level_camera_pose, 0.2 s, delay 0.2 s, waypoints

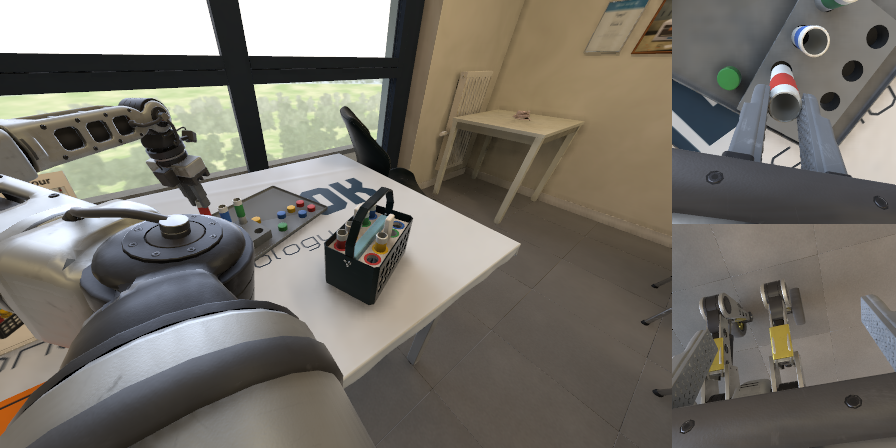R 369 147 -91, 0 100 0, 53 0 -85, 110. L -348 289 497, 5 98 17, 96 0 -29, 23. Base. Head 58 36. Camera 1194, 0 59 81, 100 0 0
R592537227500600500553500415110 L413572374505598517596500471023 B500500500 E500500

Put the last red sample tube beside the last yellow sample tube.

L414553374505599516596500471000 B499500500
